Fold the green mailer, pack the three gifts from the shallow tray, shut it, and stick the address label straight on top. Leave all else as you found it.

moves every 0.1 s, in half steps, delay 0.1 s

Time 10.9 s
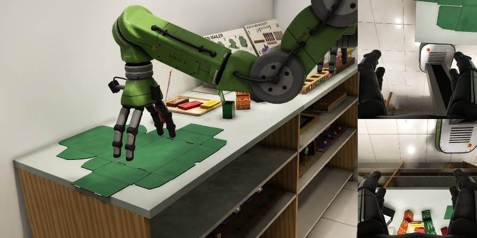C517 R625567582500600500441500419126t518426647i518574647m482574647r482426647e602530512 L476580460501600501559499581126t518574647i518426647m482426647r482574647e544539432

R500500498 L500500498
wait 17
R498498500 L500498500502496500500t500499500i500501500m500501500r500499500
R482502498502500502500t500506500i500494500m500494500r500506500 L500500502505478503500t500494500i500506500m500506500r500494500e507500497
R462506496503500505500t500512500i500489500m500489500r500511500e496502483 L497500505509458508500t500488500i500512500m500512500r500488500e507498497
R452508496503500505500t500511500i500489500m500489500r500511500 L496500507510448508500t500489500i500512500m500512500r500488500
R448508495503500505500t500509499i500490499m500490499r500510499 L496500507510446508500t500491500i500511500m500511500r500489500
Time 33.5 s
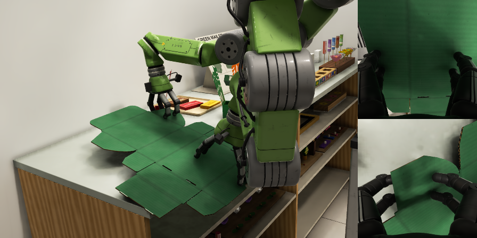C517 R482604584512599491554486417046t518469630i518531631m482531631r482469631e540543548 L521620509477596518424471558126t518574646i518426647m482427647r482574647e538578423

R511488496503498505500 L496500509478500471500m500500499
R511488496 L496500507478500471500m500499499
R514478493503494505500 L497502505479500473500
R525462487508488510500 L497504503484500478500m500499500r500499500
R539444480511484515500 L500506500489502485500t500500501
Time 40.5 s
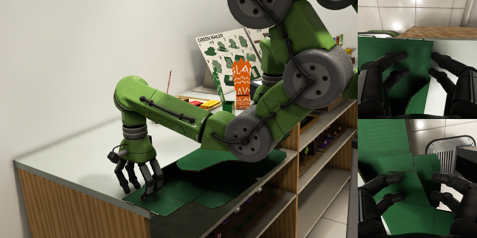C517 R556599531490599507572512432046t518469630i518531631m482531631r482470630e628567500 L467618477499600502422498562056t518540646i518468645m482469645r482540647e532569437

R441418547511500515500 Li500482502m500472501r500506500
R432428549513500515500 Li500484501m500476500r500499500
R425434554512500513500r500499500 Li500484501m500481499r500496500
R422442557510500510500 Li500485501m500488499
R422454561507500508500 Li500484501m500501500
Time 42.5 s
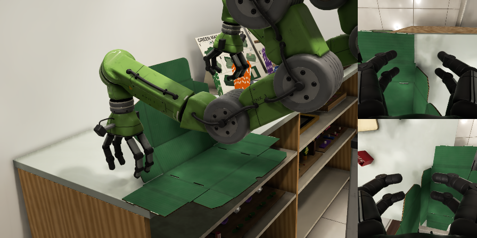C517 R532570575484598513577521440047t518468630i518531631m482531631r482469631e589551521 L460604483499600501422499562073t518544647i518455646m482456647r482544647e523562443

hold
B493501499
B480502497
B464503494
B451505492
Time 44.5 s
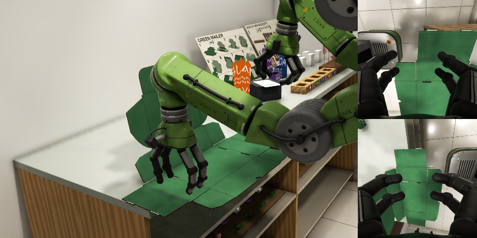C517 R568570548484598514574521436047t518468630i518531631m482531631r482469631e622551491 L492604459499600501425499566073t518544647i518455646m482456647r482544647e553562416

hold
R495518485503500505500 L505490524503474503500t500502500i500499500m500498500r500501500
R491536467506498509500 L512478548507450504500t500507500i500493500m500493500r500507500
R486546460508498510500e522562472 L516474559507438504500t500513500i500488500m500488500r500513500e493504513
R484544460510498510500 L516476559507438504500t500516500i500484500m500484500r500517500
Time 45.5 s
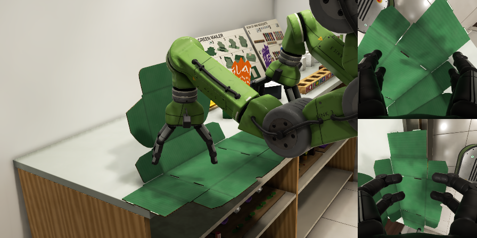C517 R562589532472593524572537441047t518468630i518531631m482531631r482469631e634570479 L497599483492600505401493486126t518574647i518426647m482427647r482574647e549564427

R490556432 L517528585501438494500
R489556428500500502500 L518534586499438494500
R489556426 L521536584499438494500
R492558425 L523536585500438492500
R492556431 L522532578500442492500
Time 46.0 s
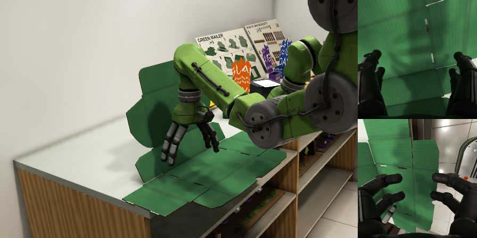C517 R558604514471593525571538441047t518468630i518531631m482531631r482469631e645576477 L502607505497600499424497435126t518574646i518426647m482426646r482574647e543565443

R495536456 L514518548501462496500
L507506516
R501500496
R501498496
hold
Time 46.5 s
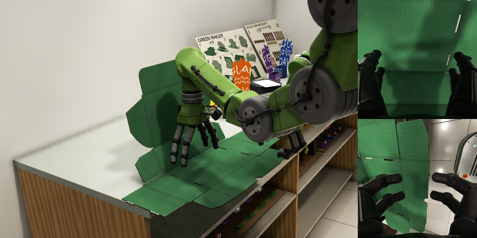C517 R558609508471593524571538441047t518468630i518531631m482531631r482469631e647577478 L504610512498600499436498423126t518574646i518426647m482426646r482574647e543565448

hold
L500500500
R500516500 L500512500
R500544502 L502534498
R500564502 L503550497
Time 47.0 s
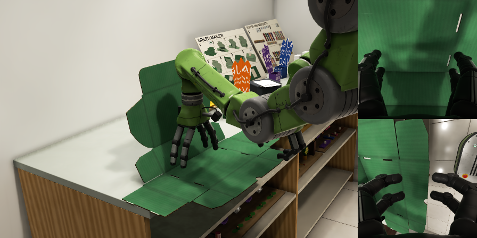C517 R557613508471593524571537441047t518468630i518531631m482531631r482469631e648578478 L504613512499600499436498423126t518574646i518426647m482426646r482574647e543566448

R498568502 L503554497
R488552510 L501542496
R469524528 L501524496
R462484535 L501524494
R468438526 Lt500498501r500498500
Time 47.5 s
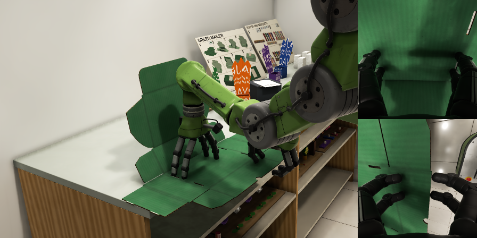C517 R553622513471593524571538441047t518468630i518531631m482531631r482469631e643580478 L504619512498600500436499423126t518575646i518425646m482426646r482575646e543568447

R468412524
R456412536 Lm500500501
R438434552i500497499m500497499
R423462565i500496498m500496498 Lt500497502i500502501m500501501r500498501
R422492569i500495498m500495498
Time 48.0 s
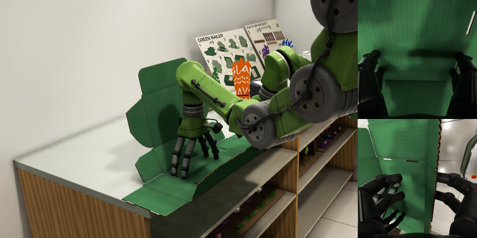C517 R540605523471593524571538441049t518469630i518534631m482534631r482469631e625578484 L504619512498600500436499423126t519575646i518425646m482425647r482575646e543568447

R430518559m500495499 Lr500497502
R451524539i500495499 L503524495498502498500
R476516517m500495499 Lt499497501
R508496491i500497500 Lt499496501i500502501
R538478465
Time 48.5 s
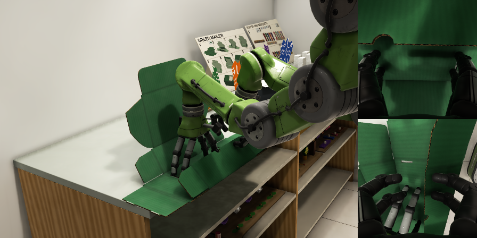C517 R531608531471593524572537441046t518468630i518530630m482530630r482469631e616577488 L504619512498600500436499423126t519575646i518425646m482426647r482575646e543568447

R563478446m500497500 Li500503501m500501500r500496501
R574496440m500499501 L504524493
R561508454i500501501 Lt499495502
R534506477i500502501m500502501
R509502494 Lm500502501
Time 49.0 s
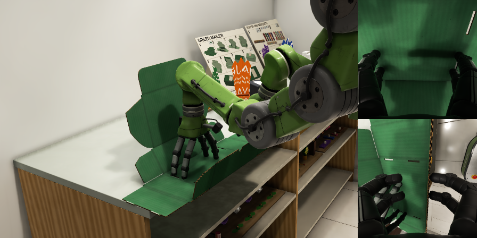C517 R545606520470592525571538441045t518468630i518529630m482528630r482469631e631578481 L504619512498600500436499423126t519575646i518425646m482425646r482575646e543568447

Ri500502500m500503500 Lr500496502
Li500504502
Lt499494502
Lr500495502
hold
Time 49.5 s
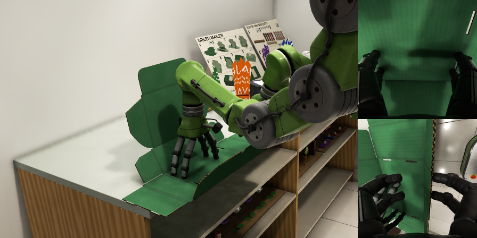C517 R545606520471593524571538441046t518468630i518531631m482531630r482469631e631578481 L504619512498600500436499423126t519575646i518425646m482425646r482574647e543568447

R502502502 Li500505502m500503501
R521512517492500498500
R546522534484498497500 Lt499494502
R548526543477496493500
R536524544471496492500 Li500506502
R525520546467496491500 Lt499493503
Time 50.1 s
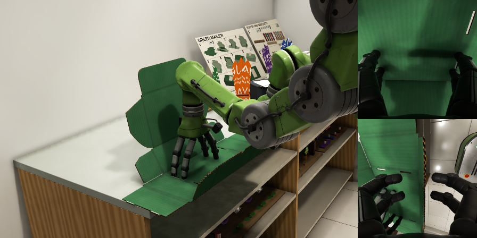C517 R554610526473596512574528438047t518468630i518531631m482531630r482469631e631577482 L504619512498600500436499423126t518575646i518425646m482426646r482574647e543568447

R525522546467496491500
R525522546467496493500
R521522545467496493500 Li500506503m500503502r500495502
R493502552475496493500 Li500507503
R460482553487498495500 Lt499492503
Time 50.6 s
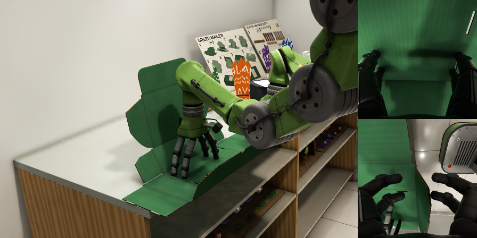C517 R560616537480596481577504436047t518468630i518531631m482531630r482469631e620574494 L504619512498600500436499423126t518575646i518425646m482425646r482574647e543568447

R427468534494500499500
R412470502m500499500 Lm500504501
R411480465m500498500 Lr500494502
R426492437
R454504427m500497500
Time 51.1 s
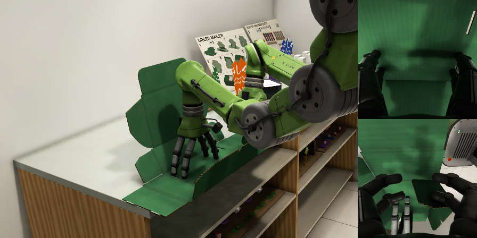C517 R541610539481596477578500437046t518468630i518531631m482532631r482469631e607570502 L504619512498600500436499423126t518575646i518426647m482426647r482574646e543568447

R479510434
R495510458 Lt499491503
R501504488500500500500
R511498533 Li500508503
R525492573m500501499
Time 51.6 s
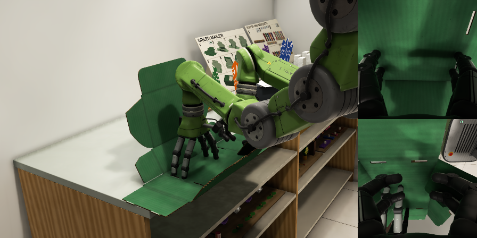C517 R537611528481596477578500437046t518468630i518531631m482529631r482469631e608572499 L504619512498600500436499423126t518575647i518425646m482426646r482574646e543568447

R544492589502500498500
R561494587505500495500
R566494586510500492500m500501500
R558494584512500490500 Lt499491503
R517502581510500492500 Lt499490503
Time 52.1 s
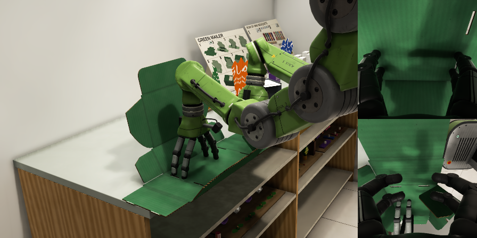C517 R551609551484597481577500437046t518468630i518531631m482530630r482469631e610567506 L504619512498600500436499423126t518575647i518425646m482426646r482574646e543568447

R471512578507500495500 Lt499490502
R436522572505500497500 Lr500494502
R422526561 Li500509503
R418532538500500502500
R424532512497502505500
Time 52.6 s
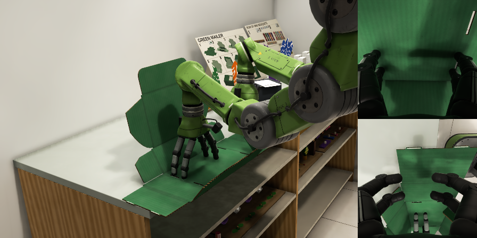C517 R541614569488598484578499437047t518468630i518531631m482531630r482469631e596561521 L504619512499600500436499423126t518574646i518425646m482426646r482574646e543568447

R453510472492502510500 Lt499490504
R485482435489500512500 Lm500505502
R507464411494500509500 Li500509503
R506460405497500505500
R485472409 Li500509503
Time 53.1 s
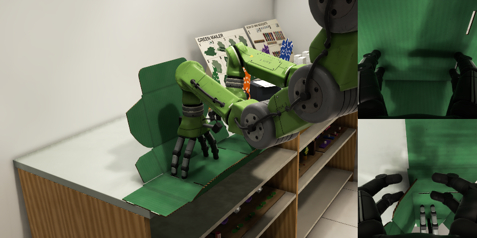C517 R534612557481596479577501436047t518468630i518531631m482531630r482468631e599565513 L504619512498600500436499423126t518575646i518426646m482426647r482574646e543568447

R456490417
R440506438r500502499
R437514460 Lt499489504r500494503
R457510481r500501500
R487504495500500500500 Li500510503
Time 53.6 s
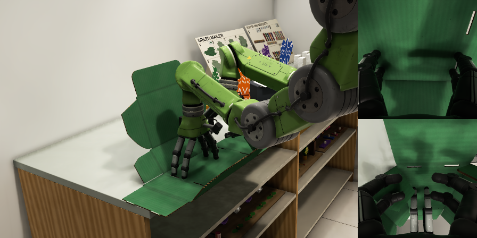C517 R522611541481596477577500437047t518468630i518531631m482531630r482470630e594566509 L504619512498600500436499423126t518574646i518426646m482426646r482574647e543568447

R525494509
R551484519 L504522493t500489503
R549464521 L504506493
R531442517 L501488494500500498500
R517426514r500499500 L501466496i500508503r500495501
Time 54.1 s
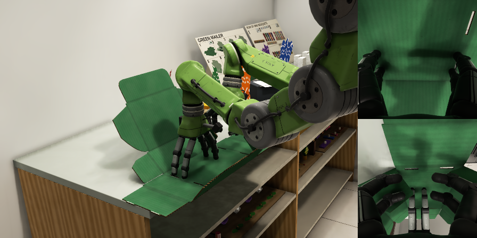C517 R530606544480595478577501436047t518468630i518531631m482531630r482470630e599565509 L504618512498600499436498423124t518569648i518430647m482427647r482572648e543568447

R512424509 L501450496t500498501i500502501m500501500r500499500
R509446504 L503460497t500507498i500494498m500497499r500504498
L503482497t500509497i500492497r500505498
Lt500508497i500493498m500497499r500504498
Lm500498499
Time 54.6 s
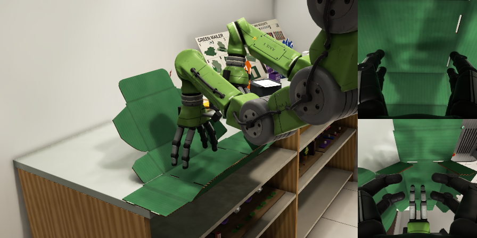C517 R532594546481596478577501437047t518468630i518531631m482531630r482469630e598559511 L504611511499600500436499423126t518571647i518429647m482428647r482572647e543566447

hold
Lr500501500
R501496496
R503496495
hold
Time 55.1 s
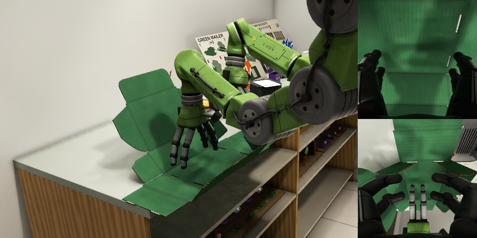C517 R532594546481596477577500437047t518468630i518531631m482531630r482469630e598559511 L504611512499600500436499423126t518574646i518426647m482426646r482574646e543566447

hold
hold
R503478488514502501500t500504500i500497500m500497500r500503500e509492479 L498464471t500494500i500505500m500505500r500495500e498498502
R507458475529504500500t500505499i500492497m500492498r500508498 L496432444500502502500t500488500i500511500m500511500r500489500
R517452459535504501500t500501500i500498500m500499500r500502500 L496420423501514504500t500488500i500511500m500512500r500488500
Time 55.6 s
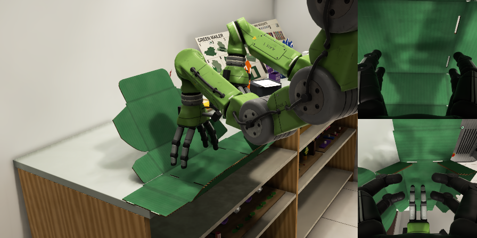C517 R532591545480597484577505436043t518470630i518530630m482529630r482470630e600558506 L503606509499600499436499423125t518570647i518429647m482429647r482571647e543566445

R523464450534504503500t500503499i500496499m500496499r500504499 L500432416501530506500t500490500i500510499m500511500r500489500
R528478447530502504500t500500501i500502501m500502501r500499501 L496446421501546513500t500494500i500510500m500511500r500489500
R530490445523502505500i500501501m500501501r500499501 L493462429503560517500t500496500i500511500m500512500r500489500
R533500444519502506500 L490472432503566517500t500496500i500512500m500511500r500489500
R533504444519500506500 L489476434503568515500t500494500i500511499m500511497r500489498
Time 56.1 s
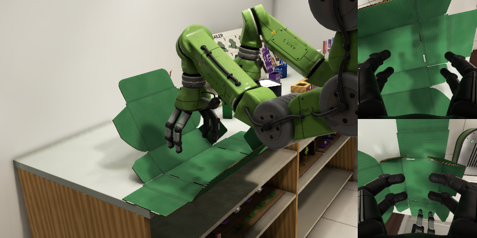C517 R538584533476597510574525438039t518472631i518527630m482527630r482473630e612564492 L501592489489599505413493451094t518556647i518447647m482448647r482552647e550563429

R531510439519500506500e567518453 L491484439506568511500t500492500i500511494m500512493r500489494
R530518437519500508500 L491494445509568506500t500491500i500512488m500513487r500488488
R526528436517500514500 L487506454511568498500t500491498i500512486m500511487r500488486
R522538435515500515500 L483518464512566490500t500491494i500504493m500504493r500496493
R520542437515500517500 L480526469511566486500t500491491i500504495m500503496r500497495
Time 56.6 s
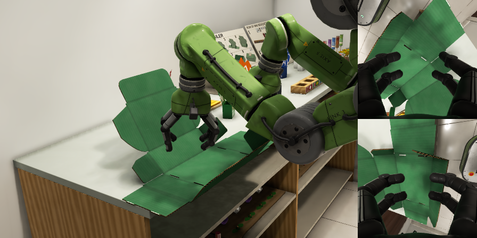C517 R545588517468591527571542443039t518472631i518528631m482528630r482473631e631572481 L498590476492598521401490509061t518544645i518467634m482468633r482533634e553564418

R518542436515500517500 L480530471512566484500t500491488m500501498
R522542435512500519500 L480530471514566484500t500490493i500504498m500504498r500496498
R524540438513500517500 L481528473513562486500t500488500i500515494m500515494r500485494
R519526459508500512500 L489518483508540491500t500503502i500500499m500499500r500500499
R508508483 Lt500502496m500496501r500504501
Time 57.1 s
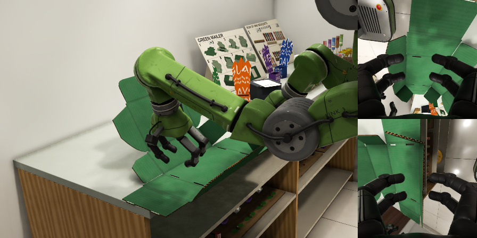C517 R550598501455581538563559450039t518472631i518528631m482528630r482473631e651576483 L493598470520594528421499561036t518528636i518476629m482476628r482524629e546560418

Li500492502
hold
Lr500501500
hold
R497510503
R487528514
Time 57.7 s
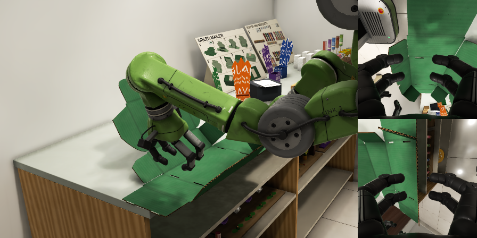C517 R550599501454580538562560449039t518472631i518528631m482528630r482473631e651576483 L493598470521594527422499563046t518531631i518469630m482469630r482531631e546560418

R477540520
R475542523
R475542521
R477542520502500502500
R483532515
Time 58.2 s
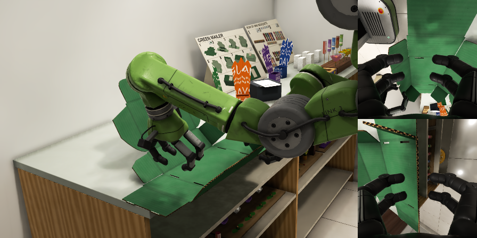C517 R544609506454580538562559449039t518472631i518528631m482528630r482473631e647579481 L493598470521594527422499563046t518531631i518469630m482469630r482531631e546560418

R492516507
hold
hold
hold
hold
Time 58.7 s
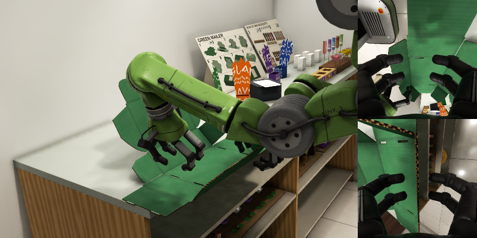C517 R542613507453580538562560450039t518472631i518528631m482528630r482473631e647580481 L493598470521594527422499563046t518531631i518469630m482469630r482531631e546560418

Rt500503500i500497500m500498500r500503500
Rt500506500i500495500m500495500r500505500
Ri500495500r500505500
Ri500495500m500495500r500505500
Ri500495500m500495500r500505500
Rt500502500i500495500m500495500r500505500
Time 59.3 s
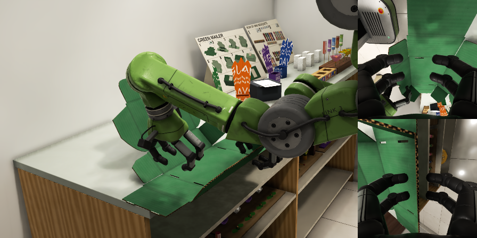C517 R542613507453580538562560450027t518478631i518521631m482521630r482479631e647580481 L493598470521594527422499563046t518531631i518469630m482469630r482531631e546560418

Rt500502500i500495500m500495500r500505500
Rt500503500i500495500m500495500r500505500
Rt500504499i500495500m500495500r500505500
Rt500504499i500495500m500495500r500505500
Rt500504500i500495500m500495500r500505500
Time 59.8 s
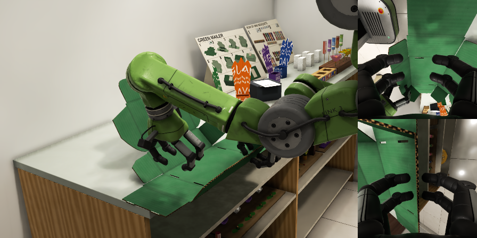C517 R542613507453580538562560450015t518483630i518514631m482514630r482486631e647580481 L493598470521594527422499563046t518531631i518469630m482469630r482531631e546560418

Rt500504500i500495500m500495500r500505500
Rt500504500i500495500m500495500r500505500
Rt500504500i500495500m500495500r500505500
Rt500504500i500495500m500495500r500505500
Rt500504500i500500499m500501500r500500499
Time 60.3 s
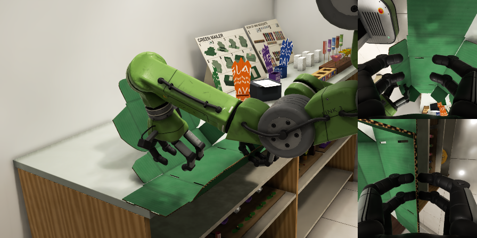C517 R542613507453580538562560450002t518489631i518508631m482508631r482492632e647580481 L493598470521594527422499563046t518531631i518469630m482469630r482531631e546560418

Rt500505500i500501499m500501500r500500499
Rt500505500
Rt500503497i500491495m500491495r500509495
Rt500506494i500483490m500483490r500516491
Rt500510491i500478485m500478485r500520486
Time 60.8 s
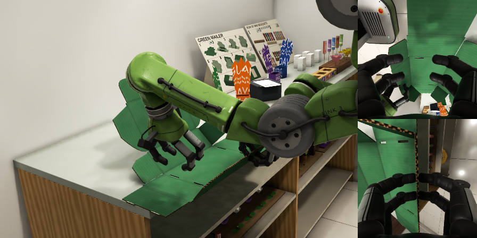C517 R542613507453580538562560450000t518493630i518507630m482507630r482493630e647580481 L493598470521594527422499563046t518531631i518469630m482469630r482531631e546560418

R500498502498500498500i500480486m500480486
R494496509490498488500
R485494515483498476500
R480492518478498469500
R478492518474498468500
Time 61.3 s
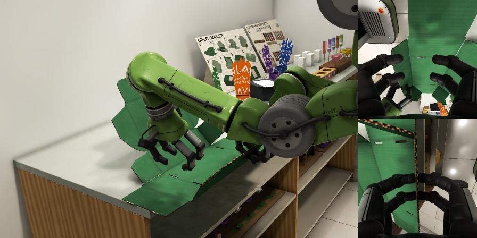C517 R540612510465589529570546445000t518493630i518507630m482507630r482492630e635579481 L493598470521594527422499563046t518531631i518469630m482469630r482531631e546560418

R477494520474498468500
R477496520476498468500
R478496518476498468500
R478496518476500468500
R475496519476500468500
